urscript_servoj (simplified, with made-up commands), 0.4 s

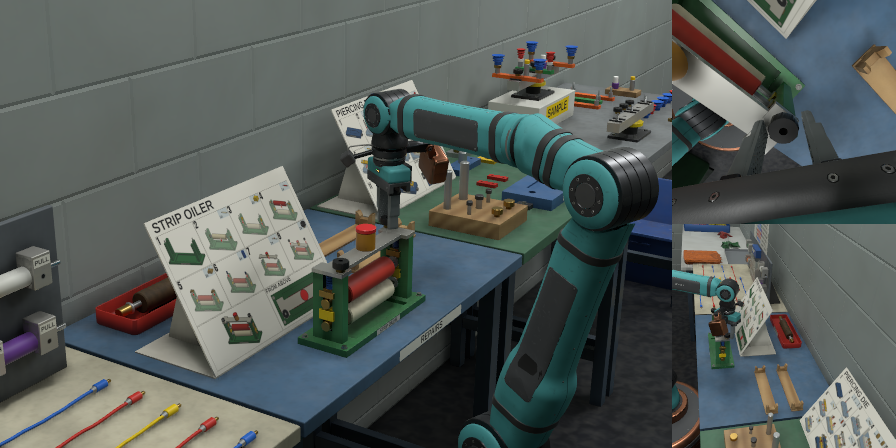R joints 35 -23 117 0 87 105, 351 -207 994, 0 0 -100, 63 -77 0, 40. Base. Camera -169 1783 1724, 28 -90 -34, -95 -30 0
servoj([0.6189, -0.4063, 2.0336, -0.0007, 1.5174, 1.8381])
rq_move(163)
set_base([0.000, 0.000, 0.0000])

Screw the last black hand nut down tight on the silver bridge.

servoj([0.6202, -0.4075, 2.0344, 0.0018, 1.5162, 0.8480])
